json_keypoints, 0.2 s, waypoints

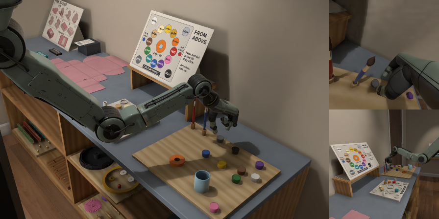R 723 330 81, 3 2 -100, 89 45 4, 22, tips 20 28 149, 20 85 150, 8 52 89, -13 48 80. Base. Camera 554 -799 831, -5 86 -51, 100 7 2
{"arm": {"points": [718.6, 328.3, 201.3, 704.1, 320.8, 80.6, 741.1, 339.7, 82.1], "thumb": [19.9, 27.9, 148.5], "index": [19.7, 85.1, 150.1], "middle": [7.8, 52.0, 89.4], "ring": [-13.2, 48.3, 79.6]}, "base": [0.0, 0.0, 0.000]}

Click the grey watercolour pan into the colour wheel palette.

{"arm": {"points": [719.3, 333.5, 177.1, 705.0, 326.0, 56.4, 741.7, 344.8, 58.0], "thumb": [20.0, 27.6, 148.6], "index": [20.0, 84.0, 150.0], "middle": [7.7, 52.3, 89.8], "ring": [-13.2, 48.3, 79.8]}}
